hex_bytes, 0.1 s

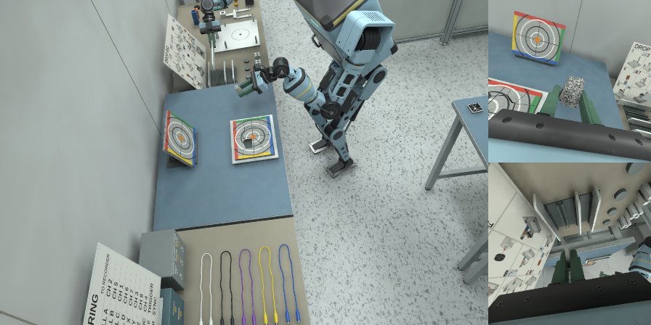R -358 1240 1690, 5 65 -76, 100 0 6, 5. L -192 1166 1237, -90 41 -11, -13 0 99, 36. Base. Camera 2158, -12 80 58, 99 15 0

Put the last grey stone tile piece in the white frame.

8707F7869800800800FFF800800800800800800C2A800800800
